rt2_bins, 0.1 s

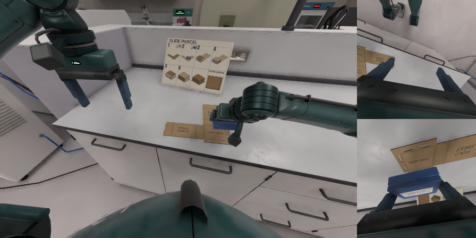R 461 -146 995, 61 -1 -79, 2 100 0, 97. L 355 218 1123, 0 0 -100, 0 100 0, 110. Base. Camera 112 7 1303, 73 6 -68, 8 -100 0

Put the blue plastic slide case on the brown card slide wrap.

0 129 130 124 128 128 128 45 128 128 128 128 128 128 0 128 128 128
